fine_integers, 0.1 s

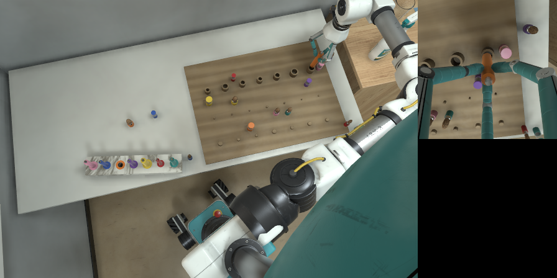R 316 -726 130, 0 0 -100, -91 -40 0, 13, tips 0 -12 198, 11 7 199, -12 7 199. Base. Camera 91 1 1212, 20 -16 -97, -62 -79 0
31630,-72568,13005,-26311,17126,-15,1282,0,-1190,19806,1135,662,19877,-1162,665,19885,0,0,0

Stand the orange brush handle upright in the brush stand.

32105,-71099,16235,-26312,17121,0,1114,0,529,19159,-1321,-731,18707,1315,-801,18711,4,-14,2
